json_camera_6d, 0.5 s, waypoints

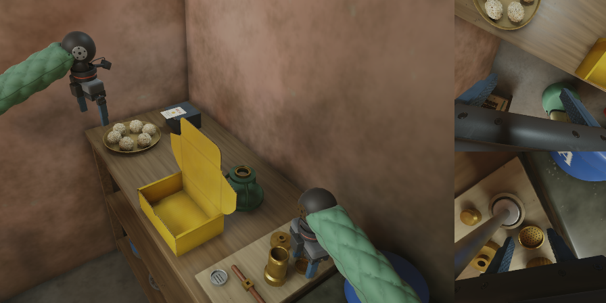R 200 293 917, -2 80 59, 34 57 -75, 58. L -410 -114 1073, -3 81 59, 75 41 -52, 110. Base. Camera 804, 3 -80 -59
{"right": {"position": [0.200, 0.293, 0.917], "rotation": [0.942, -0.182, 0.284, 0.336, 0.567, -0.752], "gripper": 0.058}, "left": {"position": [-0.410, -0.114, 1.073], "rotation": [0.664, -0.428, 0.614, 0.748, 0.409, -0.523], "gripper": 0.110}, "base": [0.000, 0.000, 0.000]}

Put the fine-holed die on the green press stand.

{"right": {"position": [0.200, 0.295, 0.919], "rotation": [0.942, -0.182, 0.283, 0.336, 0.568, -0.751], "gripper": 0.018}, "left": {"position": [-0.411, -0.114, 1.073], "rotation": [0.664, -0.427, 0.614, 0.748, 0.409, -0.523], "gripper": 0.110}, "base": [0.000, 0.000, 0.000]}
